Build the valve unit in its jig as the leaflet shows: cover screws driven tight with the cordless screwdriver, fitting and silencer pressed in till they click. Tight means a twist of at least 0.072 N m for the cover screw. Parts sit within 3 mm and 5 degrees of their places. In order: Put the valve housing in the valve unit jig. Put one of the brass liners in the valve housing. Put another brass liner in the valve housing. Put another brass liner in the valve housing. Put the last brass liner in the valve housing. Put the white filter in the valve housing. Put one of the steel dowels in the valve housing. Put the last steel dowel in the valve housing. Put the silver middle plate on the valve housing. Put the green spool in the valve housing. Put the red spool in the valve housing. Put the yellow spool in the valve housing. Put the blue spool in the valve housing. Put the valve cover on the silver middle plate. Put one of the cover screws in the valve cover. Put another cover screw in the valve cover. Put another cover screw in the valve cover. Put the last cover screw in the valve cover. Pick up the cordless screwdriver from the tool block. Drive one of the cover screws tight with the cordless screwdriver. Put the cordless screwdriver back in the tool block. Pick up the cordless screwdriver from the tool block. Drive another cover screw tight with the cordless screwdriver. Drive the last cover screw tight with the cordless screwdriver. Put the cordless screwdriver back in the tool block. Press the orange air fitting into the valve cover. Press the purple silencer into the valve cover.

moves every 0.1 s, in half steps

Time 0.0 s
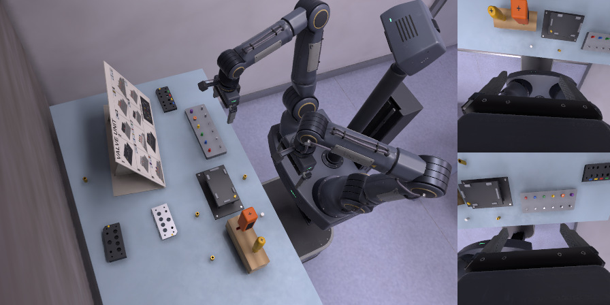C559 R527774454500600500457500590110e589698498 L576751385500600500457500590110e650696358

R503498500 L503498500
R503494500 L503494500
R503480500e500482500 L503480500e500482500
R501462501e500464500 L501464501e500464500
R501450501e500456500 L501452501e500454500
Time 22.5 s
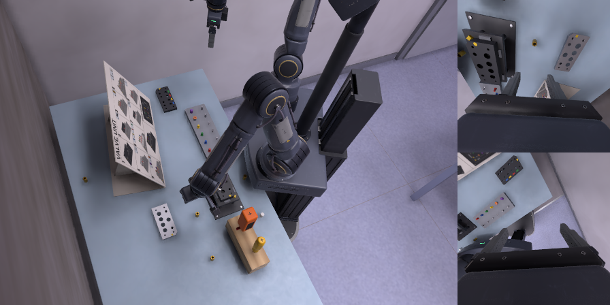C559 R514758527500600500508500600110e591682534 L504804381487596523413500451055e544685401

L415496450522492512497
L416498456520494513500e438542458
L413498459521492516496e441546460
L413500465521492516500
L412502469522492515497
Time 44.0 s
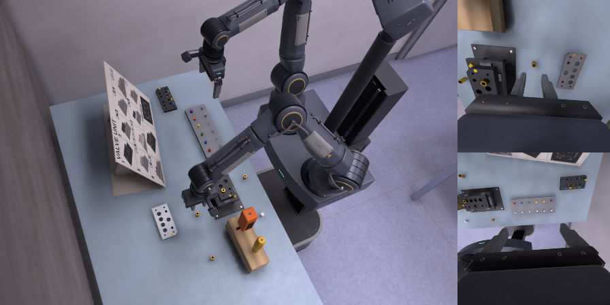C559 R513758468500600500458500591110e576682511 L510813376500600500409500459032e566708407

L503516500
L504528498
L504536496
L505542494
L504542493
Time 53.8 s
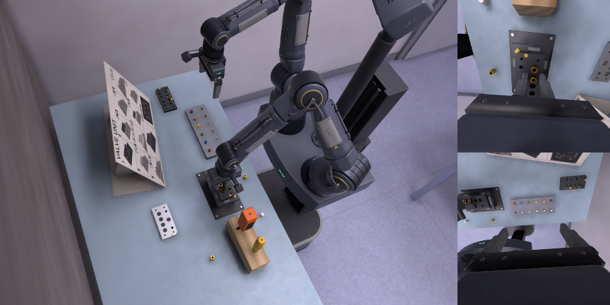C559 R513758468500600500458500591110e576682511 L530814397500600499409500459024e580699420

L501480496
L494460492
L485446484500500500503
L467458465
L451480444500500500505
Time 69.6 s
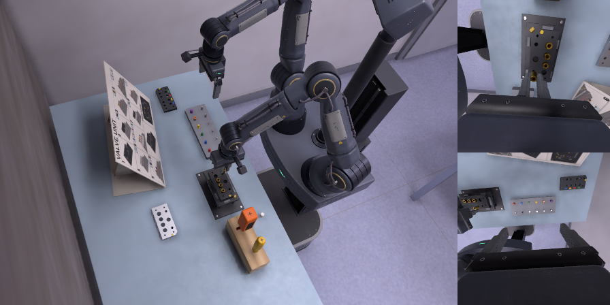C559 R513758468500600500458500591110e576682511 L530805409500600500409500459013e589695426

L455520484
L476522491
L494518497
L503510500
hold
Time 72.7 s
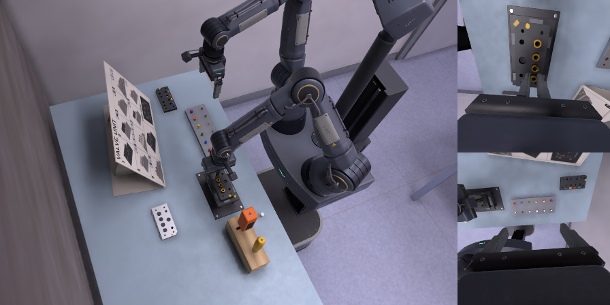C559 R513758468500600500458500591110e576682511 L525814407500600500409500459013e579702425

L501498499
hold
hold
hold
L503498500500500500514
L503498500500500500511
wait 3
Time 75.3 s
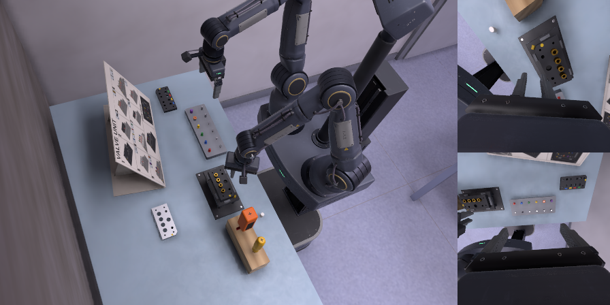C559 R513758468500600500458500591110e576682511 L545805403500600500402500517028e595687413

L543502485500536500500
L540502482500534500500
L539506478500534500500
L540508474500536500500
L540510468499536499500
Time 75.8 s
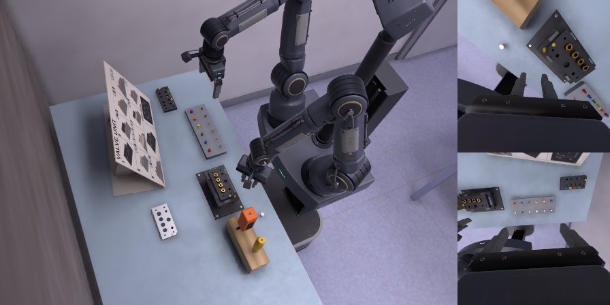C559 R513758468500600500458500591110e576682511 L556807398499600500413499548032e599683404

L538512464499536499500
L538514461500534500503
L536516457500536500500
L533516457499536501500
L532516459499534501495
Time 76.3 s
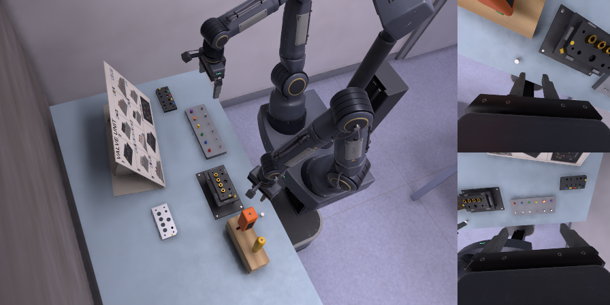C559 R513758467500600500458500591110e576682511 L565811388499600500433500574035e600682393

L532518459500534500500
L529522462500534500500
R503498500 L524536471500528500505
L520548478500520500500
L513544485500510500500
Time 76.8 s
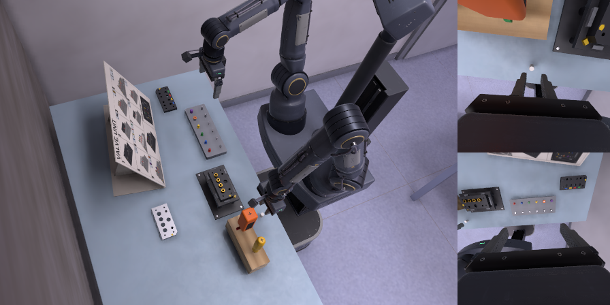C559 R513758468500600500458500591110e576682511 L572819379499600500456499590030e593686382

L505530494500504500500
L503514500
hold
L503500500
hold
hold
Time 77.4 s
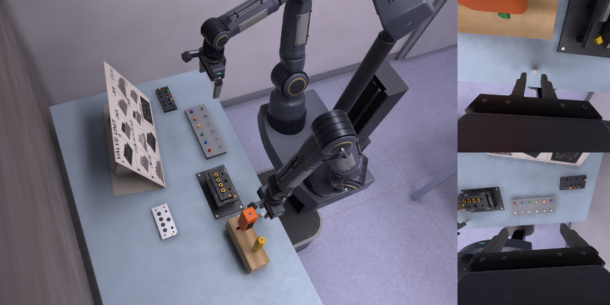C559 R513758468500600500458500591110e576682511 L572824378499600500457499590030e589689380

L500506500
L500516500499502501500
L501528499
L501534499
L501530499
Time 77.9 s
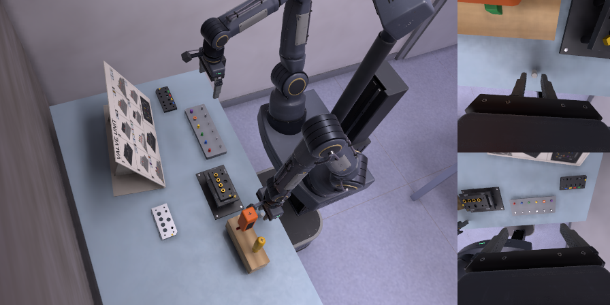C559 R513758468500600500458500591110e576682511 L572829378499600500458500591030e582693379

L501518499
L501508501500500500500
L501502501
hold
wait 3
L500500500
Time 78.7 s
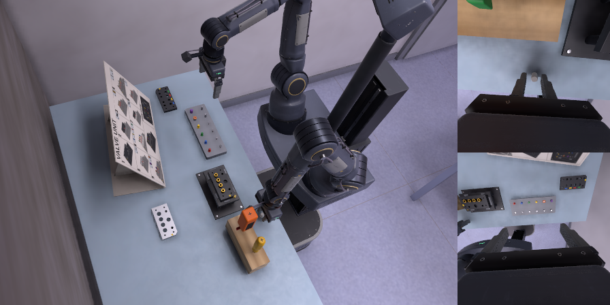C559 R513758468500600500458500591110e576682511 L572832378499600500458500591030e579696379

hold
hold
hold
L503500500500500500477
hold
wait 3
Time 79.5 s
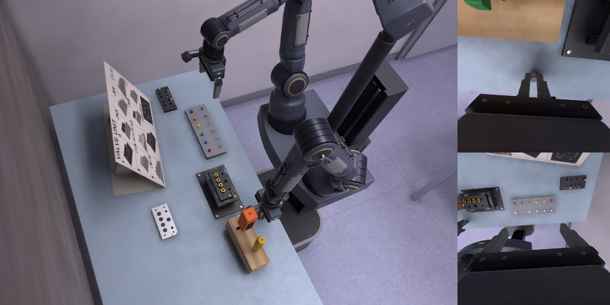C559 R513758468500600500458500591110e576682511 L572832378499600500458500591013e579696379

hold
hold
hold
L501490501
L501478501
L501462501
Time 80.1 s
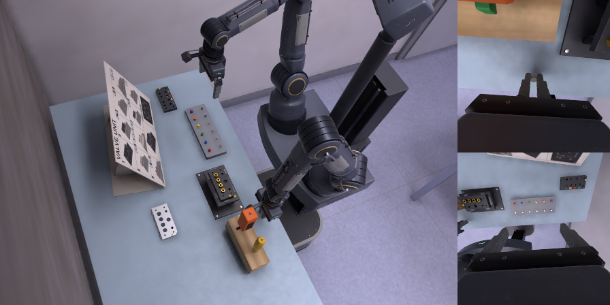C559 R513758468500600500458500591110e576682511 L572829378499600500458500591013e581694380

L499446501
L497428503
L497418506
L490416517
L480428531
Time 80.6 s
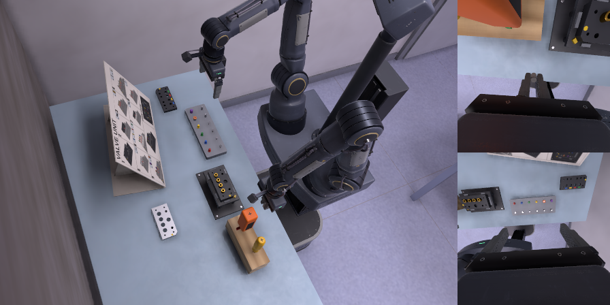C559 R513758468500600500458500591110e576682511 L570809381499600500458500591013e603682384

L466452550
L454478563
L445492566
L442496564e463512550
L438498560e460516547
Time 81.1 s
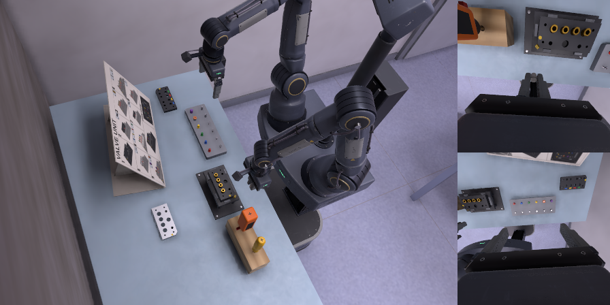C559 R513758468500600500458500591110e576682511 L556805396500600499458501591013e602682395

L433498553
L424500533
L419506518
L432516506
L453524501
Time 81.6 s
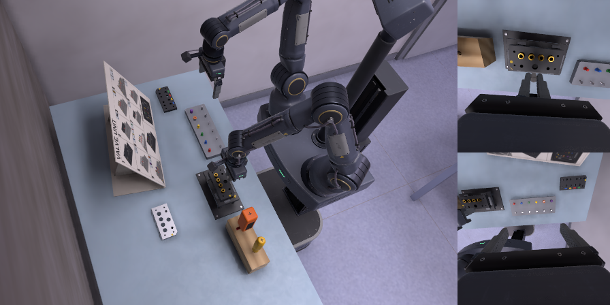C559 R513758468500600500458500591110e576682511 L537807403500600500458500591013e588688402

L479524500
L496520499
L503510497
L503504497
hold
hold
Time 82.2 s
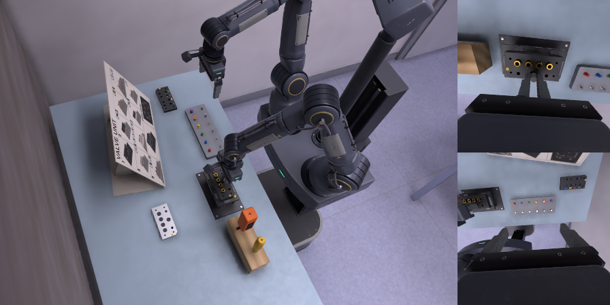C559 R513758468500600500458500591110e576682511 L535811403499600500458500591013e584691402

hold
L503498500
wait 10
L503500497
L504500496
L504500496
L504500496
hold
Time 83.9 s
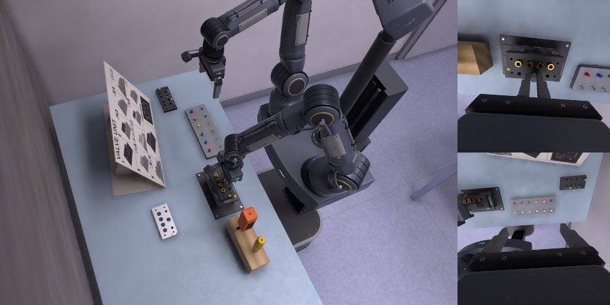C559 R513758468500600500458500591110e576682511 L535811402499600500458500591013e584691402

L504500498
hold
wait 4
L500500500
hold
L500502500
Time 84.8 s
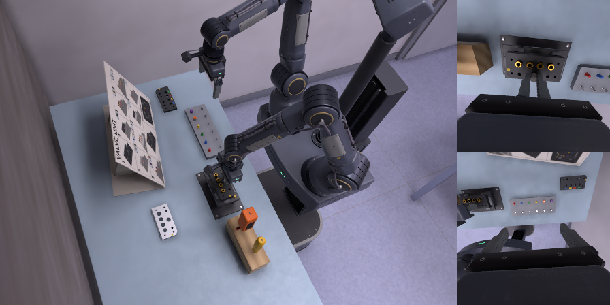C559 R513758468500600500458500591110e576682511 L535811402499600500458500591013e583691402

L501502499
L504504498
hold
L503502500
L501504499
